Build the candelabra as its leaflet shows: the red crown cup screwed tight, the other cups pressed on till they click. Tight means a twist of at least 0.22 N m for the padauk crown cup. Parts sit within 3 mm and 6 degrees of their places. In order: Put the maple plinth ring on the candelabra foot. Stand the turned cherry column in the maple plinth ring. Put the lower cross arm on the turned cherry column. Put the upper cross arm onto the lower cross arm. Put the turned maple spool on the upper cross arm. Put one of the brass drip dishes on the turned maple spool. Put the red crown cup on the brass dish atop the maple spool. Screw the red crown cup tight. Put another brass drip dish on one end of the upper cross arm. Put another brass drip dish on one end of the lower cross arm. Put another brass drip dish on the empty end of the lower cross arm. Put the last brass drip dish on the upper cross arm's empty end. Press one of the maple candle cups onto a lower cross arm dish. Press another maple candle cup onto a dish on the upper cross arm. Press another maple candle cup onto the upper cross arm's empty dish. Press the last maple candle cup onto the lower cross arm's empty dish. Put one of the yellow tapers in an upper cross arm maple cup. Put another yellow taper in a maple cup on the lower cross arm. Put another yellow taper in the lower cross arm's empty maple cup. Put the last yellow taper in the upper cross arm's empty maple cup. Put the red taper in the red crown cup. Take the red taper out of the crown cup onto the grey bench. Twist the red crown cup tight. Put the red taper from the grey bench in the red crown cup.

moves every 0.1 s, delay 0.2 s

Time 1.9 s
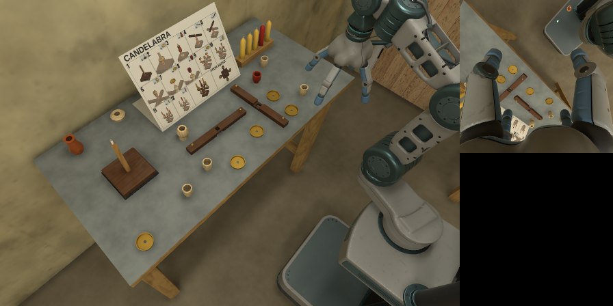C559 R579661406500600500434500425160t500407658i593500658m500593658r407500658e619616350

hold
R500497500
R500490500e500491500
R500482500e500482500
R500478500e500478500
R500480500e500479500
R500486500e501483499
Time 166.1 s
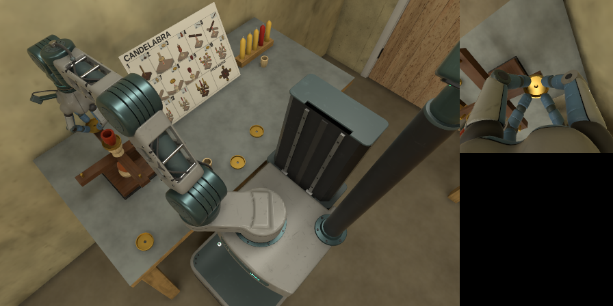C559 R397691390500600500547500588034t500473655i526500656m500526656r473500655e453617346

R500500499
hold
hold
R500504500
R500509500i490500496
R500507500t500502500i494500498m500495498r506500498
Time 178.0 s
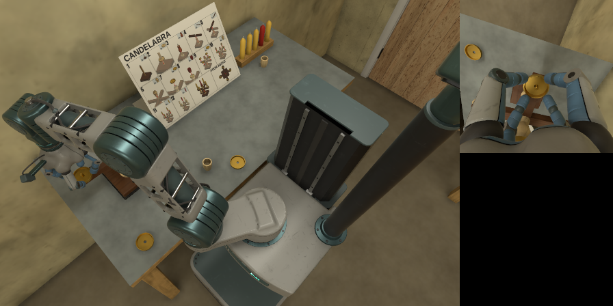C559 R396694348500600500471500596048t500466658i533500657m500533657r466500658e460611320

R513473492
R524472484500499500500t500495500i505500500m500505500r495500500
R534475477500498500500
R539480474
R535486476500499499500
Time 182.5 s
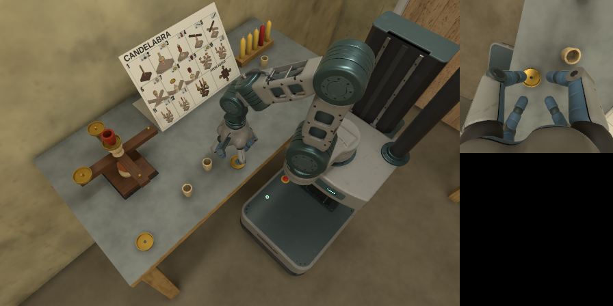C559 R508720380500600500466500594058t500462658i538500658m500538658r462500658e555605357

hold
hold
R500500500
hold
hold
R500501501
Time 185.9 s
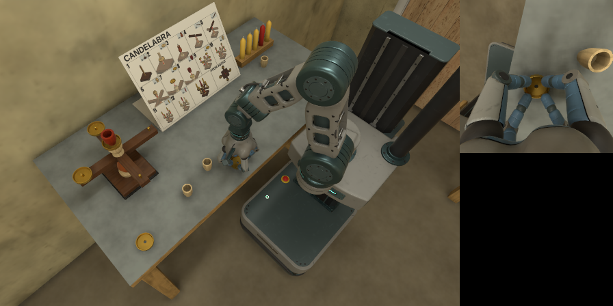C559 R510729380500600500466500594034t500474655i526500655m500527655r473500655e549608359

R492479501500495500500
R484474502500490500500
R474469504500483500500
R466464505500477500500
R460460505500472500500
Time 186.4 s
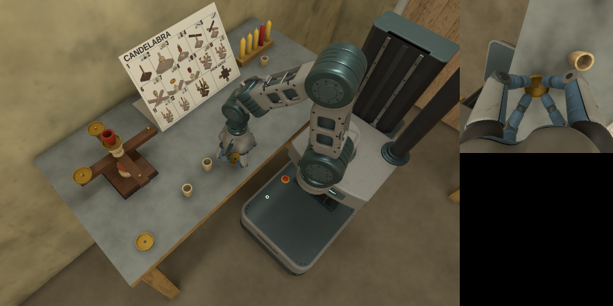C559 R505720381500600500456500590034t500474655i526500655m500527655r473500655e553606356

R456459506500469500500
R453461508500466500500
R451464509500464500500
R449467509500464500500i491500497
R446471509500465500500
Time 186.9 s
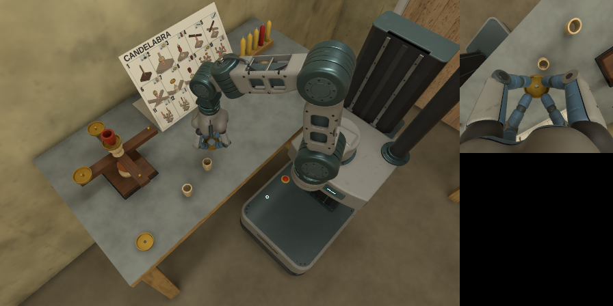C559 R483699384500600500415500553034t500474655i526500655m500527655r474500655e544607360

R443476509500466500500e456514518
R442482508499468500500e452519519
R444490506499472500500
R448498506500476501500
R458505505500483501500
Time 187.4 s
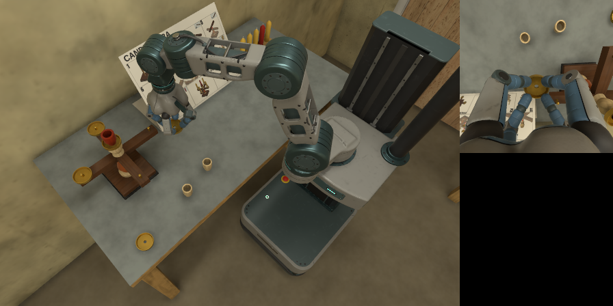C559 R454685388501600500400501494034t500474655i526500656m500527655r474500655e520615369

R469508503500489501500
R483506502500494501500
hold
hold
R500500499500500501500
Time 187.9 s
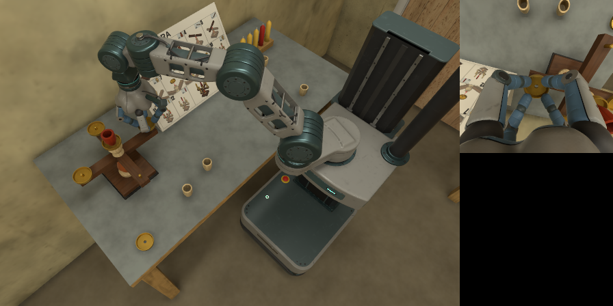C559 R437687389501600500404501471034t500474655i526500656m500527655r474500655e507622374

hold
hold
R502503501
R504507501
R503509500
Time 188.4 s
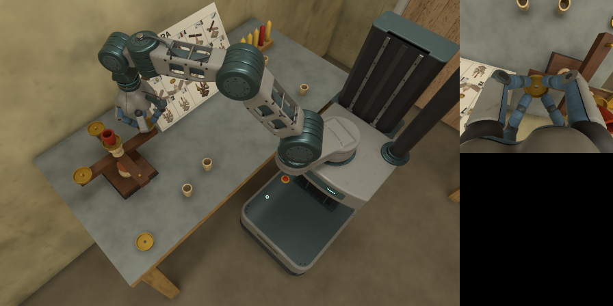C559 R437687389500600500404500471034t500474655i526500656m500527655r474500655e508622374

R501509499
R500506500
hold
hold
R500505500
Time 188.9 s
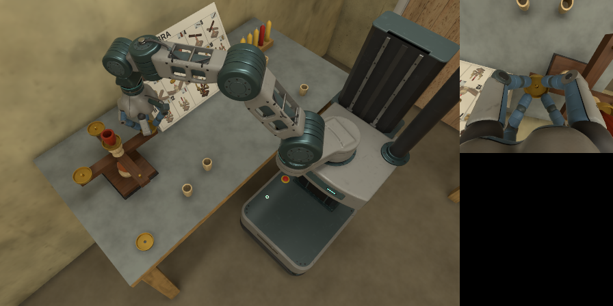C559 R438691389500600500404500471033t500474655i526500656m500527655r474500655e509622374

R500509500i492500496m500492497r508500497
R500507500t500502500i496500498m500496499r505500499
Rt500496501i502500500m500502501r498500501
Rt500493502i507500502m500507502r493500502
Rt500492502i508500502m500508502r492500502
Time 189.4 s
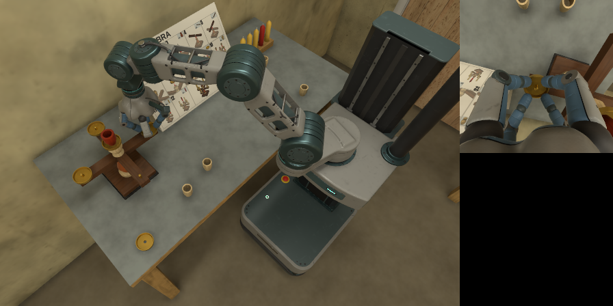C559 R438694389500600500404500471033t500474655i526500655m500526655r474500655e508622373

Rt500494502m500506502r493500502
Rt500498501i503500501
hold
R500498500r499500500
R500488499500499500500r501500500
